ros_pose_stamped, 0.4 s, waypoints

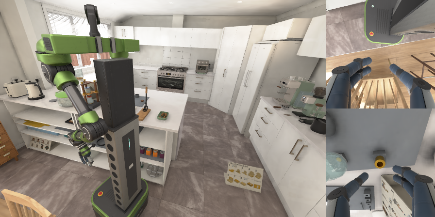R 572 -726 1020, 25 9 -96, -35 94 0, 54, tips 0 -36 146, 12 35 147, -12 35 147. L 37 218 840, 0 0 -100, -100 0 0, 40, tips 0 29 145, 12 -28 146, -12 -28 146. Base. Camera -792 582 1675, 44 -78 -44, -86 -51 4
right_pose: {position: {x: 0.5722, y: -0.7255, z: 1.0200}, orientation: {x: -0.175, y: 0.976, z: 0.024, w: 0.130}}
right_gripper: {position: 0.0538}
right_thumb: {thumb_x: 0.0000, thumb_y: -0.0361, thumb_z: 0.1459}
right_index: {index_x: 0.0115, index_y: 0.0348, index_z: 0.1469}
right_middle: {middle_x: -0.0115, middle_y: 0.0348, middle_z: 0.1470}
left_pose: {position: {x: 0.0372, y: 0.2182, z: 0.8405}, orientation: {x: -0.708, y: 0.706, z: 0.002, w: 0.001}}
left_gripper: {position: 0.0396}
left_thumb: {thumb_x: 0.0000, thumb_y: 0.0288, thumb_z: 0.1450}
left_index: {index_x: 0.0115, index_y: -0.0279, index_z: 0.1464}
left_middle: {middle_x: -0.0115, middle_y: -0.0279, middle_z: 0.1464}
base: {forward: 0.0000, left: 0.0000, turn_left: 0.000}

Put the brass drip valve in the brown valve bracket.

right_pose: {position: {x: 0.5740, y: -0.7251, z: 0.9663}, orientation: {x: -0.175, y: 0.976, z: 0.024, w: 0.130}}
right_gripper: {position: 0.0542}
right_thumb: {thumb_x: 0.0000, thumb_y: -0.0353, thumb_z: 0.1457}
right_index: {index_x: 0.0115, index_y: 0.0349, index_z: 0.1469}
right_middle: {middle_x: -0.0115, middle_y: 0.0343, middle_z: 0.1470}
left_pose: {position: {x: 0.0372, y: 0.2182, z: 0.8405}, orientation: {x: -0.708, y: 0.706, z: 0.001, w: 0.001}}
left_gripper: {position: 0.0399}
left_thumb: {thumb_x: 0.0000, thumb_y: 0.0291, thumb_z: 0.1451}
left_index: {index_x: 0.0115, index_y: -0.0273, index_z: 0.1465}
left_middle: {middle_x: -0.0115, middle_y: -0.0273, middle_z: 0.1465}
base: {forward: 0.0001, left: 0.0000, turn_left: 0.000}
